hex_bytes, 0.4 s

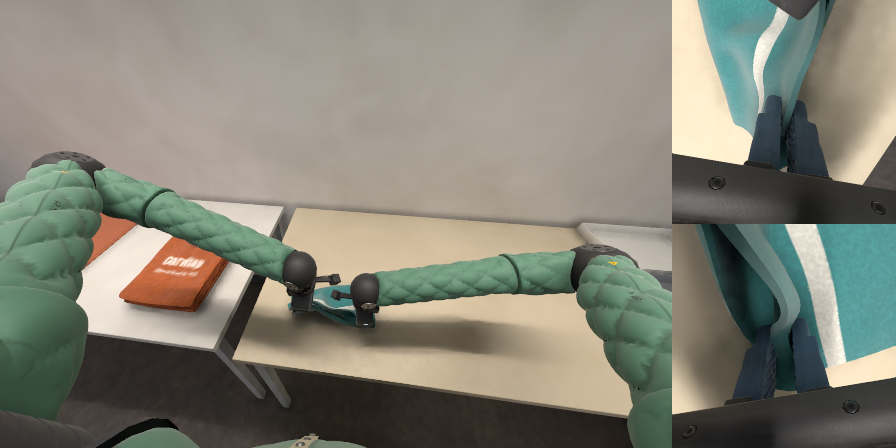R 84 721 359, 2 99 16, 1 -16 99, 15. L -83 628 358, 3 98 18, -9 18 -98, 7. Base. Camera 745, 0 66 75, 100 0 0

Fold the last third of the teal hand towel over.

7AA6717C47FE7F984DEE77D399B8DF83280385CF0A800800800
